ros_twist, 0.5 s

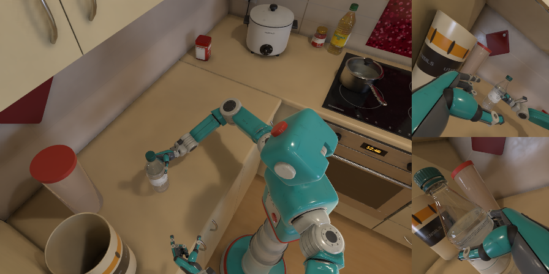R 418 -231 140, 44 90 0, 90 -44 0, 57, tips 9 -3 82, 13 64 83, 2 64 83, -9 64 81, -19 68 68. L 367 46 221, -26 -97 0, -97 26 0, 42, tips 10 4 82, 9 -66 83, 4 -28 49, -7 -27 43, -14 -26 39. Camera 369 265 933, -15 -59 -79, -97 25 0

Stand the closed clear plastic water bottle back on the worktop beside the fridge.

right_twist: {linear: {x: 0.025, y: -0.139, z: -0.004}, angular: {x: 0.00, y: -0.01, z: -0.69}}
right_gripper: {position: 0.042}
right_thumb: {thumb_x: 0.000, thumb_y: 0.000, thumb_z: 0.000}
right_index: {index_x: 0.000, index_y: 0.000, index_z: 0.000}
right_middle: {middle_x: 0.000, middle_y: 0.000, middle_z: 0.000}
right_ring: {ring_x: 0.000, ring_y: 0.000, ring_z: 0.000}
right_little: {little_x: 0.000, little_y: 0.000, little_z: 0.000}
left_twist: {linear: {x: 0.000, y: 0.000, z: 0.000}, angular: {x: 0.00, y: 0.00, z: 0.00}}
left_gripper: {position: 0.042}
left_thumb: {thumb_x: 0.000, thumb_y: 0.000, thumb_z: 0.000}
left_index: {index_x: 0.000, index_y: 0.000, index_z: 0.000}
left_middle: {middle_x: 0.000, middle_y: 0.000, middle_z: 0.000}
left_ring: {ring_x: 0.000, ring_y: 0.000, ring_z: 0.000}
left_little: {little_x: 0.000, little_y: 0.000, little_z: 0.000}
